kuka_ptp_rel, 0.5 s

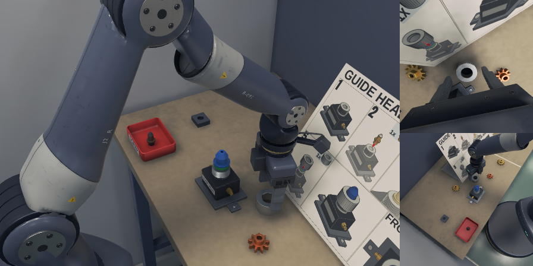R joints 48 40 91 1 50 -163, 356 -331 50, 0 1 -100, -91 -41 -1, 72. Torso joints 479. Camera -298 -351 736, 75 19 -64, 24 -97 -1

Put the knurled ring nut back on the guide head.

PTP_REL {A1 0.11, A2 2.92, A3 0.57, A4 0.04, A5 -3.48, A6 0.32}
GRIP(63.0)
